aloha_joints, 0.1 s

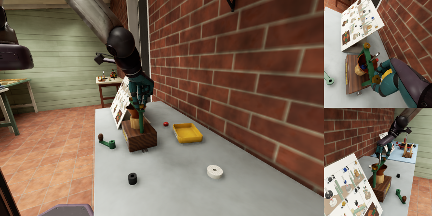R joints 79 64 30 90 20 32 -109, 412 -345 192, 1 -1 -100, 89 46 0, 21, tips 15 27 124, 24 62 125, 6 63 126, -10 43 56, -22 42 51. Torso joints 919. Base. Camera 94 -791 348, 67 68 -31, 71 -71 -2
[1.384, 1.112, 0.526, 1.567, 0.348, 0.565, -1.908, 0.22, 0.015, 0.027, 0.124, 0.024, 0.062, 0.125, 0.006, 0.063, 0.126, -0.010, 0.043, 0.056, -0.022, 0.042, 0.051, 0.919, 0.000, 0.000, 0.000]

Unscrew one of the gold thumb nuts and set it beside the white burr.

[1.266, 1.214, 0.508, 1.269, 0.086, 1.064, -2.156, 0.06, 0.014, 0.048, 0.117, 0.022, 0.055, 0.123, 0.006, 0.054, 0.122, -0.010, 0.042, 0.056, -0.022, 0.042, 0.051, 0.919, 0.000, 0.000, 0.000]
